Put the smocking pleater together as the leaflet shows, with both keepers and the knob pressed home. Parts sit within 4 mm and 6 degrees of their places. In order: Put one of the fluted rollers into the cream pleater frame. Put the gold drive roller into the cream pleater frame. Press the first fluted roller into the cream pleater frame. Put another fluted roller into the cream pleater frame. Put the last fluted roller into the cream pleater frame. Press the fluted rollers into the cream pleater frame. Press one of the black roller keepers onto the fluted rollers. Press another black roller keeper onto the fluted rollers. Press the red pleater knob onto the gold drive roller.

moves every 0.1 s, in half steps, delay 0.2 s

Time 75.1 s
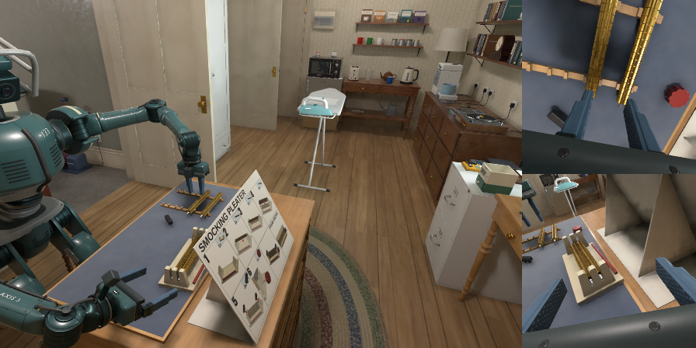C527 R437648387554527580582501443110e337612361 L436653509503600499595497470039e386588566

L494550544501500504504
L496568523
L497574508
L499560501500502500497
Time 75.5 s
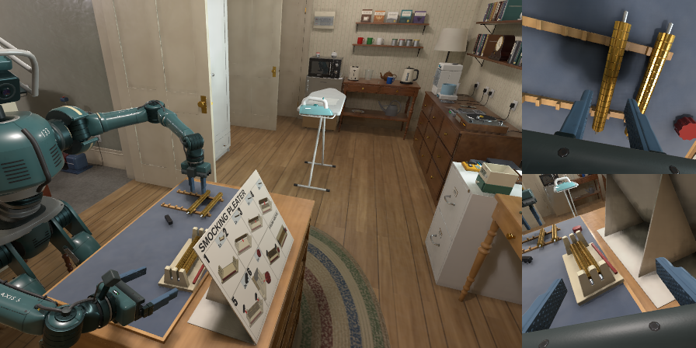C527 R437648387554527579582501443110e337612360 L434663519500600500595500469043e383592571

L501538499
L501518499
L500506500
hold
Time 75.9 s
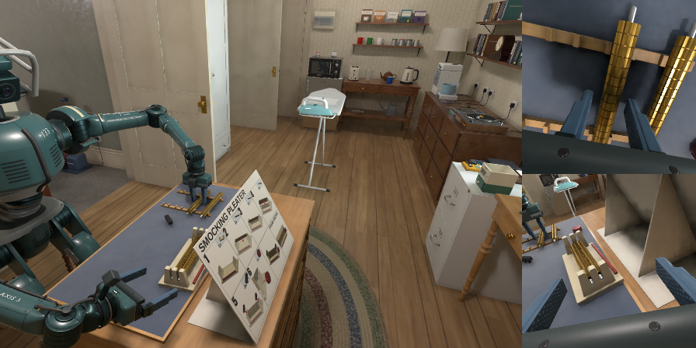C527 R437648387554527579582501443110e337612360 L434673519500600500595500468040e384596569

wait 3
L500500500500498500490
L500502500500498500460
hold
hold
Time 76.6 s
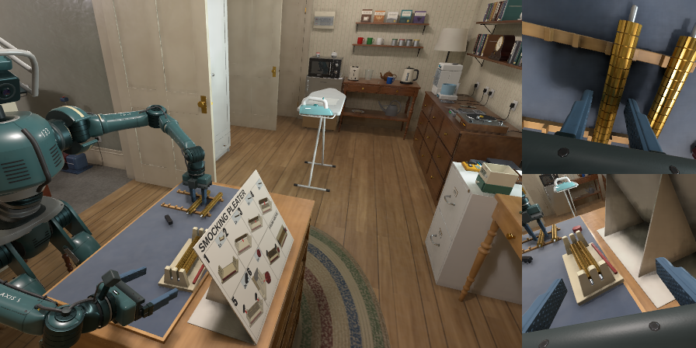C527 R437648387554527579582501443110e337612360 L434673519500600500595500469040e384596570

hold
hold
hold
hold
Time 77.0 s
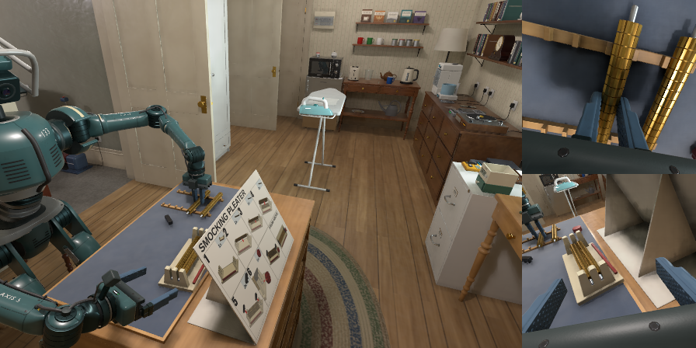C527 R437648387554527579582501443110e337612360 L434673519500600500595500469020e384596569

hold
L500490500
L500478500
L502464496
L500458492
L501462477501500499500e506480489
L503474465500500497500
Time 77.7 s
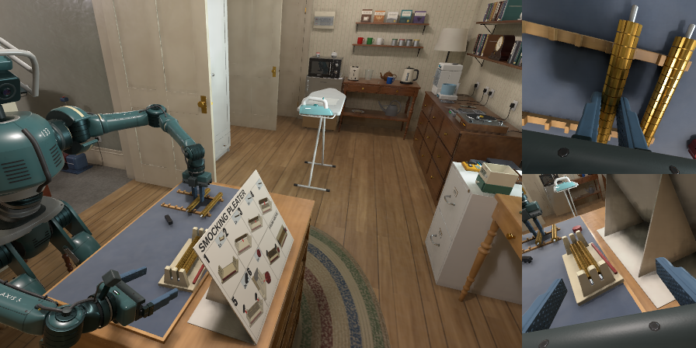C527 R437648387554527580582501443110e337612360 L434668519500600500595500469020e383594570

L503482459499498496500
L503486456499498496500
L503488456499500496500
L503490459499500496500
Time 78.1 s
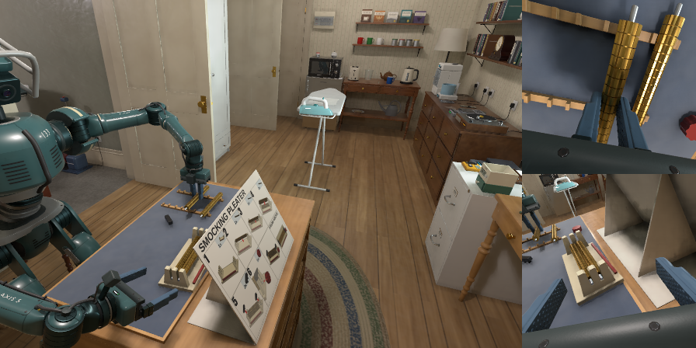C527 R437648387554527579582501443110e336612360 L435664511502600500595498470020e386592565

L503490459499498496500
L503488459
L501488458497498497500
L501488458499498496500
